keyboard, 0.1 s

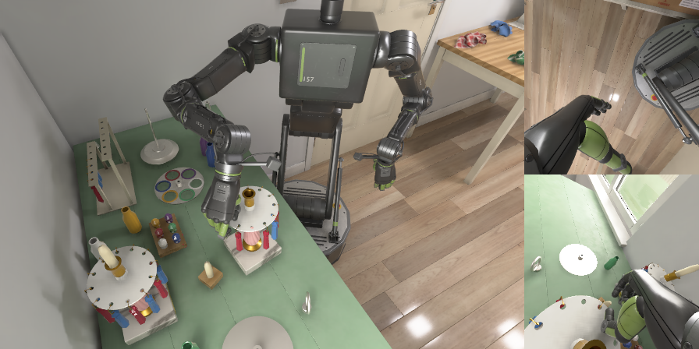R -83 650 439, 4 100 6, -34 7 -94, 11, tips 17 28 106, 17 66 108, 6 43 74, -10 40 66, -21 39 59. L 456 932 887, 17 62 76, -11 -76 64, 96, tips 15 12 123, 21 -106 124, 4 -106 125, -13 -107 122, -28 -104 102. Base. Camera 1630, -1 73 69, 100 1 0

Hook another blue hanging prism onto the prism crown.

R> a18 r3 w4 e1
